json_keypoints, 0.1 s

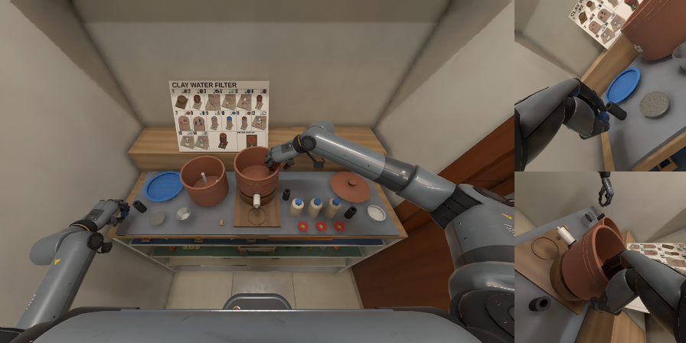R 588 -88 191, 26 0 -97, 0 100 0, 36, tips 17 20 123, 26 73 125, 6 74 124, -15 73 121. L 424 512 106, 36 16 -92, -93 8 -35, 13, tips 17 -31 124, 25 -61 125, 6 -59 125, -13 -42 56. Base. Head 0 50. Camera 127 0 710, 64 0 -77, 0 -100 0
{"right": {"points": [557.0, -88.0, 307.0, 587.7, -115.9, 190.9, 587.6, -59.4, 191.0], "thumb": [16.5, 20.5, 123.4], "index": [25.9, 73.3, 124.9], "middle": [5.6, 73.6, 124.3], "ring": [-15.0, 73.4, 120.6]}, "left": {"points": [381.2, 492.9, 216.3, 408.9, 513.5, 100.2, 439.9, 510.7, 111.8], "thumb": [17.1, -30.6, 123.6], "index": [24.8, -61.1, 124.6], "middle": [5.6, -59.3, 124.8], "ring": [-13.5, -42.1, 56.3]}, "base": [0.0, 0.0, 0.000], "head": [0.000, 0.873]}

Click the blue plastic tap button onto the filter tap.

{"right": {"points": [556.9, -88.0, 307.0, 587.6, -116.0, 191.0, 587.5, -59.4, 191.1], "thumb": [16.6, 20.6, 123.5], "index": [26.2, 73.5, 124.9], "middle": [5.6, 74.4, 124.0], "ring": [-15.3, 73.2, 120.7]}, "left": {"points": [367.5, 480.5, 215.2, 414.2, 502.2, 106.3, 431.9, 498.2, 114.9], "thumb": [17.8, -38.4, 121.8], "index": [24.8, -56.7, 123.4], "middle": [5.6, -54.4, 122.6], "ring": [-13.4, -42.2, 56.3]}, "head": [0.003, 0.872]}
